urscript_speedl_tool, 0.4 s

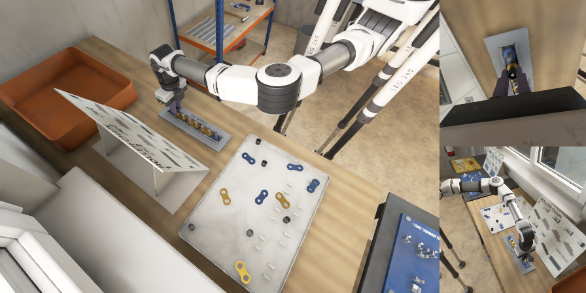R -168 618 540, -1 100 0, 57 0 82, 18. Base. Camera 1473, 0 86 51, 100 0 0

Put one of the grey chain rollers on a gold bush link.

speedl(in_tool([-0.001, -0.002, 0.023, 0.01, -0.02, 0.00]), a=5)
rq_move(255)
set_base([0.000, 0.000, 0.000])
